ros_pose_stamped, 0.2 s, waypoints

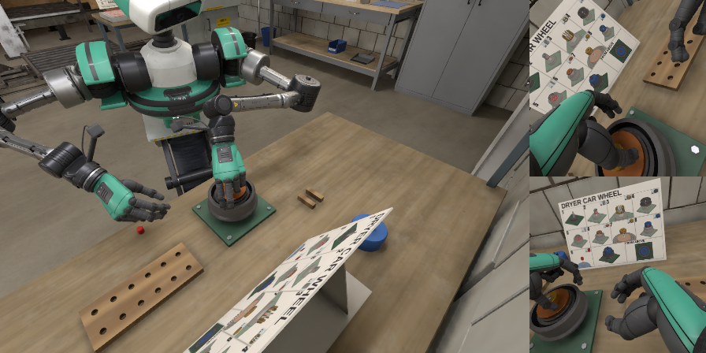R 498 -127 994, -7 74 -67, 100 10 0, 28, tips 15 25 125, 23 68 126, 6 68 126, -10 41 66, -21 39 60. L 508 28 969, 0 0 -100, -99 17 0, 62, tips 22 -9 124, 24 -86 126, 6 -86 125, -10 -40 66, -21 -39 60. Base. Camera 986 -66 1471, -67 29 -68, 40 92 0
right_pose: {position: {x: 0.4977, y: -0.1274, z: 0.9944}, orientation: {x: -0.614, y: -0.677, z: -0.272, w: 0.301}}
right_gripper: {position: 0.0279}
right_thumb: {thumb_x: 0.0149, thumb_y: 0.0254, thumb_z: 0.1246}
right_index: {index_x: 0.0233, index_y: 0.0683, index_z: 0.1255}
right_middle: {middle_x: 0.0063, middle_y: 0.0682, middle_z: 0.1256}
right_ring: {ring_x: -0.0098, ring_y: 0.0407, ring_z: 0.0664}
right_little: {little_x: -0.0210, little_y: 0.0388, little_z: 0.0600}
left_pose: {position: {x: 0.5082, y: 0.0277, z: 0.9689}, orientation: {x: 0.645, y: -0.764, z: 0.001, w: 0.000}}
left_gripper: {position: 0.0623}
left_thumb: {thumb_x: 0.0221, thumb_y: -0.0090, thumb_z: 0.1244}
left_index: {index_x: 0.0243, index_y: -0.0862, index_z: 0.1255}
left_middle: {middle_x: 0.0064, middle_y: -0.0864, middle_z: 0.1250}
left_ring: {ring_x: -0.0097, ring_y: -0.0405, ring_z: 0.0659}
left_little: {little_x: -0.0211, little_y: -0.0394, little_z: 0.0597}
base: {forward: 0.0000, left: 0.0000, turn_left: 0.000}

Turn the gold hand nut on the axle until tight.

right_pose: {position: {x: 0.4979, y: -0.1277, z: 0.9939}, orientation: {x: -0.615, y: -0.677, z: -0.272, w: 0.301}}
right_thumb: {thumb_x: 0.0150, thumb_y: 0.0253, thumb_z: 0.1246}
right_middle: {middle_x: 0.0063, middle_y: 0.0685, middle_z: 0.1256}
right_ring: {ring_x: -0.0099, ring_y: 0.0407, ring_z: 0.0658}
right_little: {little_x: -0.0208, little_y: 0.0387, little_z: 0.0600}
left_pose: {position: {x: 0.4931, y: 0.0292, z: 0.9695}, orientation: {x: 0.645, y: -0.764, z: 0.001, w: 0.000}}
left_gripper: {position: 0.0652}
left_thumb: {thumb_x: 0.0161, thumb_y: -0.0065, thumb_z: 0.1244}
left_index: {index_x: 0.0242, index_y: -0.0863, index_z: 0.1255}
left_middle: {middle_x: 0.0065, middle_y: -0.0866, middle_z: 0.1250}
left_ring: {ring_x: -0.0098, ring_y: -0.0406, ring_z: 0.0653}
left_little: {little_x: -0.0208, little_y: -0.0394, little_z: 0.0598}
